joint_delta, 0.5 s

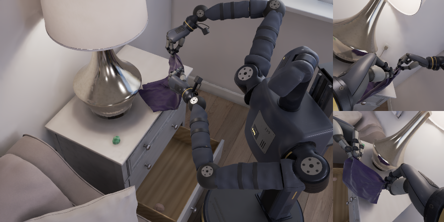R joints 55 139 -66 113 -34 41 135, 289 -566 952, 17 2 -99, 98 8 17, 0, tips 18 42 124, 25 52 126, 6 46 124, -10 43 56, -22 42 51. L joints 71 -20 -88 86 7 -26 143, 297 -432 961, -46 -87 -17, -87 48 -10, 0, tips 14 -41 126, 25 -48 125, 6 -51 127, -10 -43 56, -22 -42 51. Torso joints 533. Camera 692 661 2007, -19 -63 -75, -96 28 1

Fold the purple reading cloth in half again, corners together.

R496506527490504523514500t502530484i492481491m499488492r500500500l500500500 L530498507505524492505500t506461481i493517491m498521487r499500500l501501500 T483
